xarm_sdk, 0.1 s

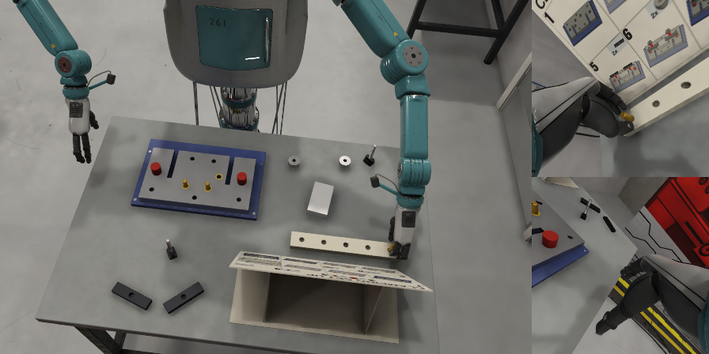R 349 -389 118, 0 0 -100, 100 0 0, 96, tips 15 -12 123, 21 106 124, 4 106 125. L 590 446 51, 0 0 -100, -100 -4 0, 27, tips 15 -26 125, 21 -68 126, 4 -68 126. Base. Camera 1126 83 1180, -54 1 -84, -3 100 4
right.set_servo_cartesian([348.6, -389.3, 118.4, -180.0, 0.0, 90.0])
right.set_gripper_position(850)
right.move_thumb(15.0, -11.9, 123.1)
right.move_index(21.2, 105.6, 124.3)
right.move_middle(4.0, 106.2, 125.3)
left.set_servo_cartesian([590.1, 446.4, 51.1, 179.9, 0.0, -87.9])
left.set_gripper_position(237)
left.move_thumb(15.4, -26.0, 125.0)
left.move_index(21.0, -67.6, 125.8)
left.move_middle(3.9, -68.1, 125.7)
base.move(0.0, 0.0, 0.0)

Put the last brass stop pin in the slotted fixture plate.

right.set_servo_cartesian([348.7, -389.3, 118.2, -180.0, 0.0, 90.0])
left.set_servo_cartesian([590.4, 446.4, 48.2, 180.0, 0.1, -87.9])
left.set_gripper_position(242)
left.move_thumb(15.5, -25.8, 125.0)
left.move_index(21.0, -67.7, 125.9)
left.move_middle(4.0, -69.0, 125.7)
base.move(0.0, 0.1, 0.0)
